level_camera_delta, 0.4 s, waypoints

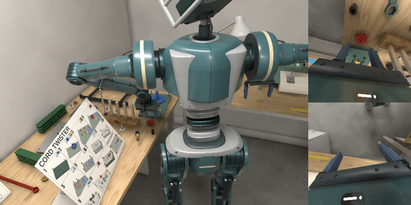R 475 719 1103, 0 100 0, -100 0 -2, 110. L -81 805 1100, 9 94 33, -96 0 27, 58. Base. Camera 869, -4 55 83, 100 7 0

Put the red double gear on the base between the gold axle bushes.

R500500500 L499544500500501500500 B500500500
